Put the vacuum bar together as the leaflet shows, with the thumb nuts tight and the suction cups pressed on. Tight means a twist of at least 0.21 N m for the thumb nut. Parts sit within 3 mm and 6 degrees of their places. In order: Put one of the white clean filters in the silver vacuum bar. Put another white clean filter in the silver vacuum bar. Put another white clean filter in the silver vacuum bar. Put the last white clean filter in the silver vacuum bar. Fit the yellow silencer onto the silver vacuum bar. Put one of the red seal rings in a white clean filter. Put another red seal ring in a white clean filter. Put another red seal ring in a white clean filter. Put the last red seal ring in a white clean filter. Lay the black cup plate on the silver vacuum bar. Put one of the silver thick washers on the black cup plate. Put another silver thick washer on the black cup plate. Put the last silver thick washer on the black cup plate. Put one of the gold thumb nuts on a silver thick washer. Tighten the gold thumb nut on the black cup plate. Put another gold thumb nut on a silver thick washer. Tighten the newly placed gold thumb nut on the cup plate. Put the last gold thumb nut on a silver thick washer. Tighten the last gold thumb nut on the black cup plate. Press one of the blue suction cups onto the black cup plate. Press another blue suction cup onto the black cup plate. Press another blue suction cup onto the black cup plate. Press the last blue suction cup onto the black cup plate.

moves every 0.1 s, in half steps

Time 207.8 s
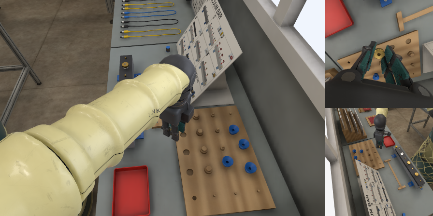C553 R501637336501600500547500588024e444536239

R424484548501418502500e503506500
R424482548500416500500e505504504
R426484549500416500500
R430484551500416503500
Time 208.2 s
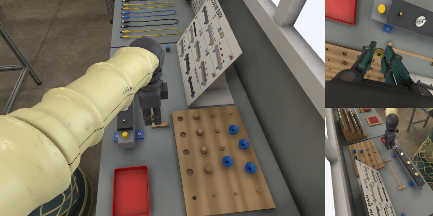C553 R484634346501600500485500599024e445536240

R430488551500416503500
R429492552501418502500e514504525
R427500553501418502500e518508527
R429508549501422502500e519506531
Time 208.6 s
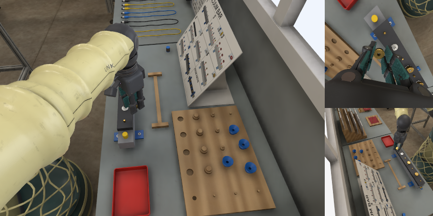C553 R469632358500600500429500570024e448536246

R446522538501448502500
R465532524501480502500
R483522511501496502500
R494508502
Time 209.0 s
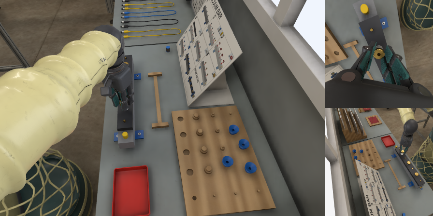C553 R460637363500600500414500551024e451536252

hold
hold
hold
R501500502
R501502502
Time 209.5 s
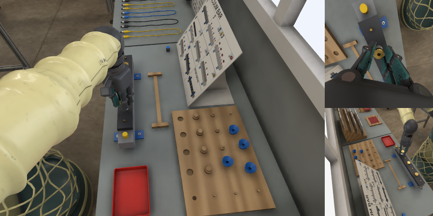C553 R460638363500600500414500551024e451536252

R501506502
R500510500
R500512500
R500512500
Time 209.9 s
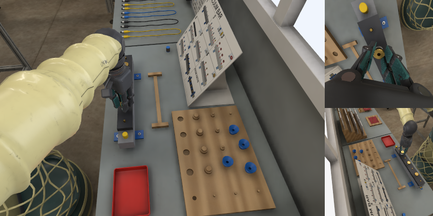C553 R460639363500600500414500551024e451537252

R500512500
hold
hold
R500500503500544500500e496488508
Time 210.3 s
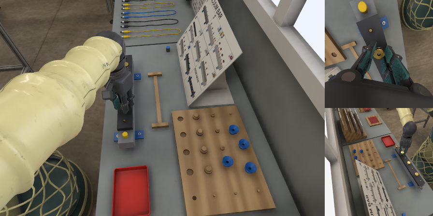C553 R460641363499600500414499551024e452537252

R500500503500588500500
R500500503499602498500e483464521
R500500503499606498500
R501500502500608500500
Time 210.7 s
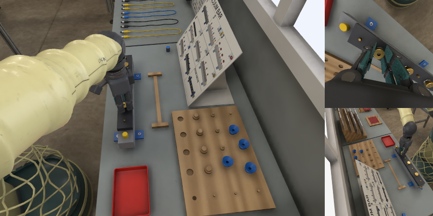C553 R460641363500600500470500595024e448530256

R501500502500608500500e477456530
R501500504500608500500
R501500504500610500500e472450536
R501500504499610498500
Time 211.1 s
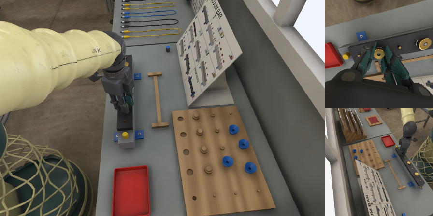C553 R460641363499600501550500587024e443520263

R501498504499608498500e464446545
R501500504500608500500
R501500504500608500500
R501500504498608501500
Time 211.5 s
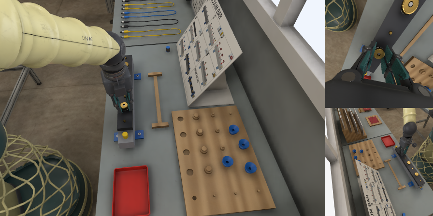C553 R460641363500600501598500522024e434508273

R501500504497608500500e452446572
R501500504499610498500
R501500502500610500500
R501500502500608500500
